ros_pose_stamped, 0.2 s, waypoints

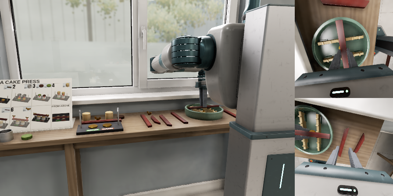R 565 -265 137, 0 0 -100, 14 -99 0, 39. L 569 -66 69, -15 -2 -99, -97 -17 15, 24. Base. Camera -671 491 401, 97 -14 -21, -14 -99 0
right_pose: {position: {x: 0.5648, y: -0.2653, z: 0.1372}, orientation: {x: -0.997, y: -0.072, z: -0.001, w: 0.000}}
right_gripper: {position: 0.0391}
left_pose: {position: {x: 0.5692, y: -0.0664, z: 0.0687}, orientation: {x: 0.762, y: -0.643, z: -0.050, w: 0.054}}
left_gripper: {position: 0.0239}
base: {forward: 0.0000, left: 0.0000, turn_left: 0.000}

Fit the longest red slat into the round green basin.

right_pose: {position: {x: 0.5655, y: -0.2655, z: 0.1375}, orientation: {x: -0.997, y: -0.072, z: -0.002, w: 0.001}}
left_pose: {position: {x: 0.5711, y: -0.0655, z: 0.0623}, orientation: {x: 0.766, y: -0.639, z: -0.048, w: 0.056}}
left_gripper: {position: 0.0001}
base: {forward: 0.0004, left: 0.0001, turn_left: 0.000}
